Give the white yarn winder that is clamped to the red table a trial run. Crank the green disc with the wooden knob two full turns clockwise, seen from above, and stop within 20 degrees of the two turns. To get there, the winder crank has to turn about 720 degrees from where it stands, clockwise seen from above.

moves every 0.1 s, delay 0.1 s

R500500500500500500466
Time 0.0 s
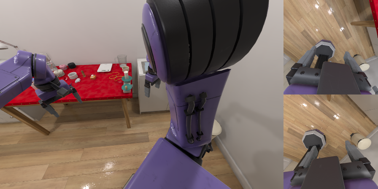C544 R513597361500600500564500577093e510507285 L410591324500600500564500577094e414543240

R499501501
R497502503501501501500
R494505507503501502500
R490508511505502504500
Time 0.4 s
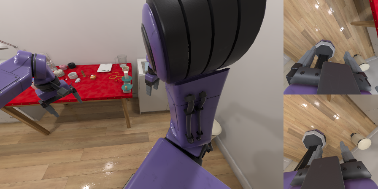C544 R513598362499600501564500577060e510507285 L410591324500600500564500577094e414543241

R485513517507503505500
R481516522509505507500
R476520528511506509500
R473523532513507510500
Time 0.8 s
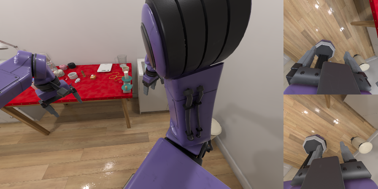C544 R507602368493599509568498574060e510507290 L410591324500600500564500577094e414543241

R469527536515507511500e500503526
R466528540516508512500e502505531
R463530543518508513500e507506537
R461530545519509514500e516507544
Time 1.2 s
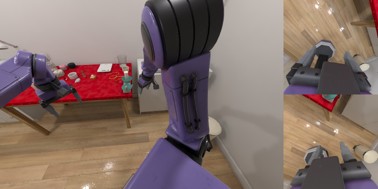C544 R495613382481594529575495566060e510509299 L410591324500600500564500577094e414543241

R461530546519509515500
R461529546519510515500
R462529546519510515500
R463528545519510514500
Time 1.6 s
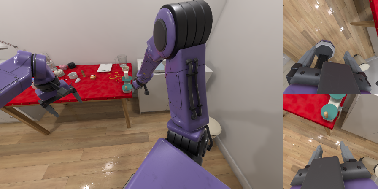C544 R484622395472584547581495559060e521513318 L410591324500600500564500577094e414543241

R465526543518509513500
R467523541517509513500
R470520538516508513500
R473518534515507512500
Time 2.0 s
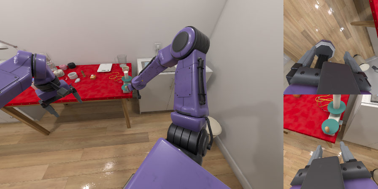C544 R473630408467570563587496550060e537530340 L410591324500600500564500577094e414543240

R478515529513506510500
R482513524511505509500
R486510518508504507500
R490507512506503505500
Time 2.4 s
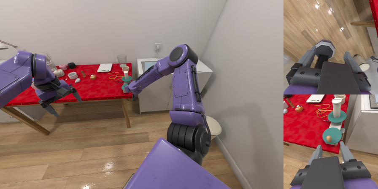C544 R466636417465557574590499544060e538543348 L410591324500600500564500577094e414543240

R494503507
R497502503
R499500501501500501500
hold
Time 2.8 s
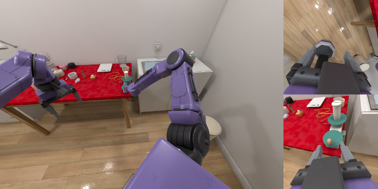C544 R465636418464555576590500543060e537546350 L410591324500600500564500577094e414543241

hold
hold
hold
R500500500500500500485
R499501502
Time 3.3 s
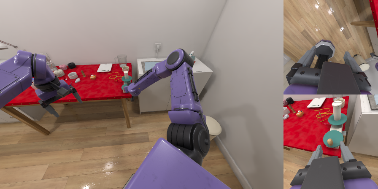C544 R465636418464555576590500543047e537546350 L410591324500600500564500577094e414543241

R498503504
R496505506
R495508509
R494510512
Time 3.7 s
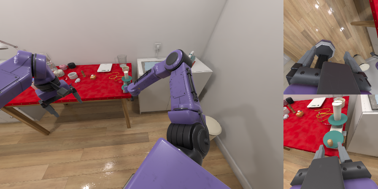C544 R464638420464555576590500543045e535548351 L410591324500600500564500577094e414543240

R493511514
R491511516
R491512516
R491511515
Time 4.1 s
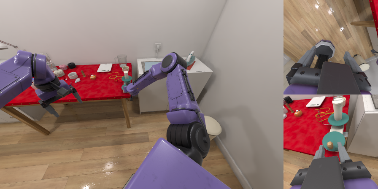C544 R461641425464555576590500543045e531551352 L410591324500600500564500577094e414543240

R493510513
R494507510
R496505507
hold
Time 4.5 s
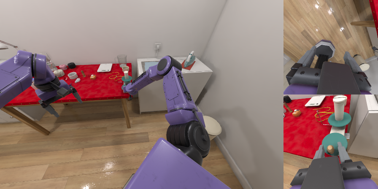C544 R459644428464555576590500543045e527555353 L410591324500600500564500577094e414543240

hold
hold
R500500500
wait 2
R500500500500500500497
hold
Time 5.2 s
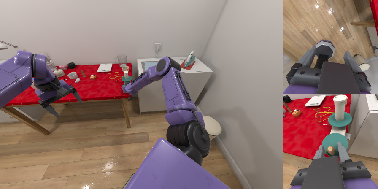C544 R459645429464555576590500543042e527555353 L410591324500600500564500577094e414543240

R500500500500500500497
hold
R500500500500500500497
hold
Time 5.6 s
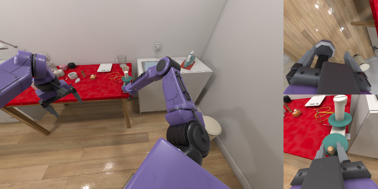C544 R459645429464555576590500543036e527555353 L410591324500600500564500577094e414543240

R500499499500500500497
hold
R500499499500500500497
R500500500
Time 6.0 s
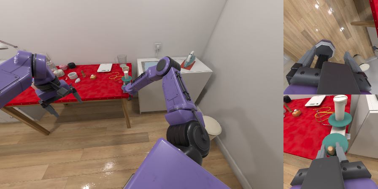C544 R459645429464555576590500543030e527555353 L410591324500600500564500577094e414543240

R500500500500500500497
hold
R500500500500500500497
hold
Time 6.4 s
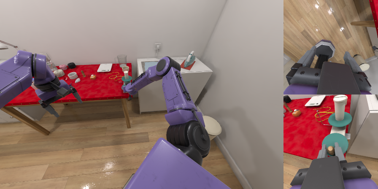C544 R459645429464555576590500543024e527555353 L410591324500600500564500577094e414543240

R500500500500500500497
hold
R500500500500500500497
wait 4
R498500500
R496500499
R494500500
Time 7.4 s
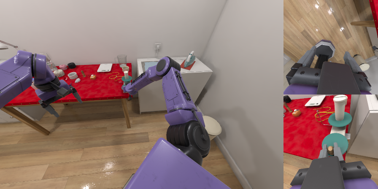C544 R459645429464555576590500543022e526555353 L410591324500600500564500577094e414543241

R492500500
R490500500
R489500501
R490500501500499500497e494504501
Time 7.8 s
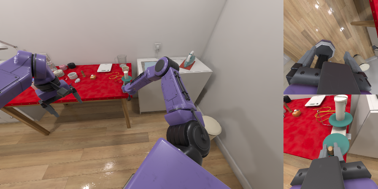C544 R457645429465555576591500542022e524555353 L410591324500600500564500577094e414543241

R489500502e495505501 L500500500
R489500502
R490500503
R490500503
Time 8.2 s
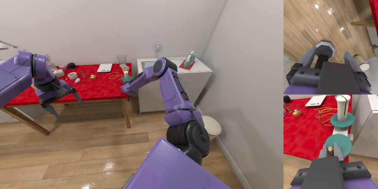C544 R454645430465555576591500542022e522556353 L410591324500600500564500577094e414543240

R491500504
R490500504
R490500505
R491500505
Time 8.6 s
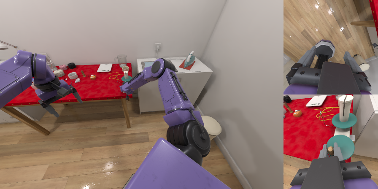C544 R452645431464555576591500542022e520557353 L410591324500600500564500577094e414543241

R492500506
R492500506 L499500500
R492500507
R493500508
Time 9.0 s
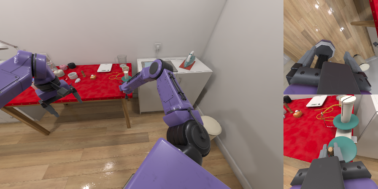C544 R450645433464555575591500542022e518558353 L410590324500600500564500577094e414543241

R493500508
R494500507
R495500507
R495500508
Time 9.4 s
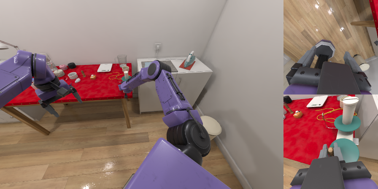C544 R449645435464555576591500542022e516559353 L410590324500600500564500577094e414543241

R496500509
R496500510
R497500510
R498500510
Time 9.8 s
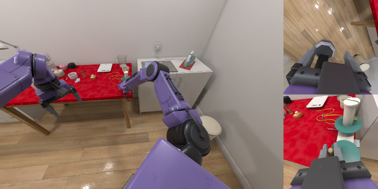C544 R448645437464555575591500542022e515560353 L410591324500600500564500577094e414543241

R499500510
R500500510
R501500511
R502500511
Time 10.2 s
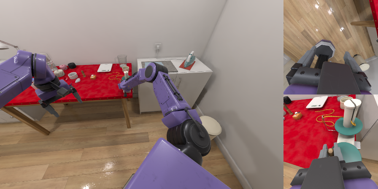C544 R448645439464555575590501543022e514561353 L410591324500600500564500577094e415543241

R503500511
R504500510
R506500509
R506500510
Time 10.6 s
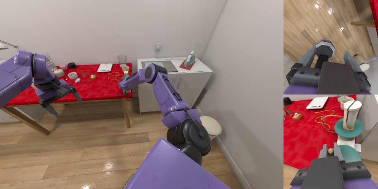C544 R448645442464555575590501543022e513563353 L410591324500600500564500577094e415543241

R508500511
R508500511
R510500510
R511500509
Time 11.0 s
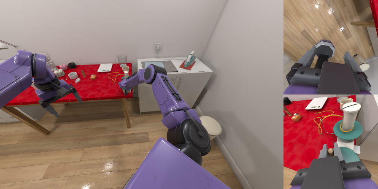C544 R449645444464555575590500543022e513564353 L410591324500600500564500577094e415543241

R512500508
R513500508
R514500506
R513500505
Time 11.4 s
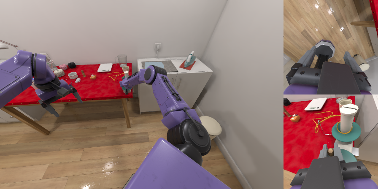C544 R450644446464555576590501543022e514564353 L410591324500600500564500577094e415543240

R512500504
R513500503
R512500502
R511500502
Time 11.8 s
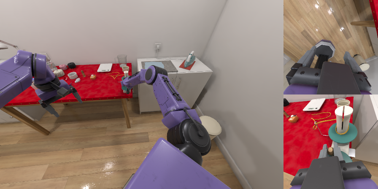C544 R453644448464555576590501543022e515565353 L410591324500600500564500577094e415543240

R511500502
R512500502
R511500501
R510500500
